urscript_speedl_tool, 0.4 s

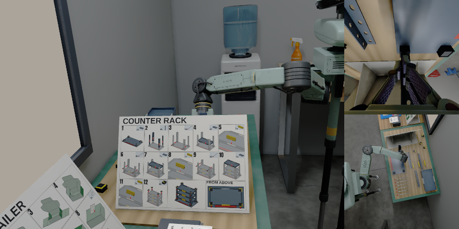R 79 536 1109, -9 82 -57, 98 -2 -18, 3. Base. Camera 627, -2 33 94, 100 7 0

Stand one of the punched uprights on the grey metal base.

speedl(in_tool([0.008, 0.000, 0.008, 0.00, 0.00, 0.00]), a=5)
rq_move(255)
set_base([0.000, 0.000, 0.000])
